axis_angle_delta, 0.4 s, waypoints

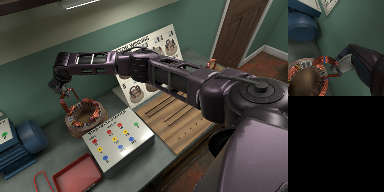R 686 -213 176, 0 -11 -99, 99 15 -2, 4, tips 12 25 105, 14 45 106, 6 37 58, -8 34 52, -18 34 47. Base. Camera 161 58 674, 32 -59 -74, -90 -43 -4

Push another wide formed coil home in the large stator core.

position: 0.7 0.3 -2.0; rotation: 0.38 0.23 0.89 0.3; gripper: 0.0; thumb: 0.1 0.9 -0.2; index: 0.1 -0.3 -0.2; middle: 0.0 0.0 0.0; ring: 0.0 0.0 0.0; little: 0.0 0.0 0.0
base: 0.0 0.0 0.0
